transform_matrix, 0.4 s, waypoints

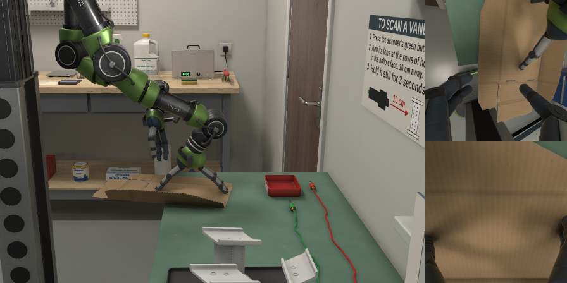R 438 -169 816, 1 1 -100, 99 -17 1, 126, tips 0 -105 125, 12 102 129, -12 103 128. L 336 -31 900, 6 -41 -91, -27 -88 38, 80, tips 0 49 145, 12 -48 147, -12 -48 147. Base. Camera 346 -1570 1397, 11 95 -28, 99 -11 0
right matrix: 0.172 0.985 0.012 0.438 0.985 -0.172 0.005 -0.169 0.007 0.011 -1.000 0.816; gripper: 0.126; thumb: 0.000 -0.105 0.125; index: 0.012 0.102 0.129; middle: -0.012 0.103 0.128
left matrix: 0.962 -0.267 0.060 0.336 -0.220 -0.884 -0.412 -0.031 0.163 0.383 -0.909 0.900; gripper: 0.080; thumb: 0.000 0.049 0.145; index: 0.012 -0.048 0.147; middle: -0.012 -0.048 0.147
base: 0.000 0.000 0.000

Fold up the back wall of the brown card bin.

right matrix: 0.173 0.985 0.004 0.434 0.985 -0.173 0.006 -0.170 0.007 0.003 -1.000 0.806; middle: -0.012 0.102 0.129
left matrix: 0.963 -0.264 0.053 0.336 -0.218 -0.880 -0.422 -0.033 0.158 0.395 -0.905 0.865
